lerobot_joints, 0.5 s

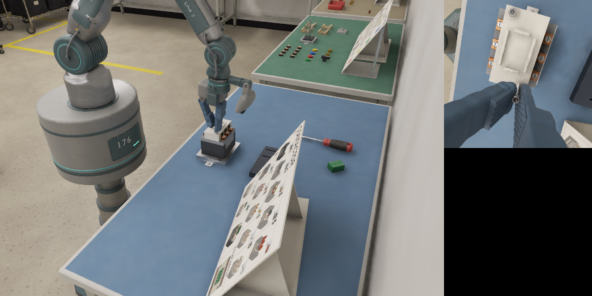R joints -14 29 118 0 37 97, 468 112 138, -8 -2 -100, 99 12 -8, 4. Torso joints 270. Base. Camera 1017 -691 732, -45 69 -57, 84 54 -2
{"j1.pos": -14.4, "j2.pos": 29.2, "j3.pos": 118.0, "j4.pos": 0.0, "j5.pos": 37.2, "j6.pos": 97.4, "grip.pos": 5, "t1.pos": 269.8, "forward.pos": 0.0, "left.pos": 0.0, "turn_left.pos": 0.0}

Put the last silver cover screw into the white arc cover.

{"j1.pos": -14.4, "j2.pos": 30.6, "j3.pos": 118.2, "j4.pos": 0.0, "j5.pos": 35.7, "j6.pos": 97.4, "grip.pos": 0, "t1.pos": 269.8, "forward.pos": -0.1, "left.pos": 0.2, "turn_left.pos": 0.0}
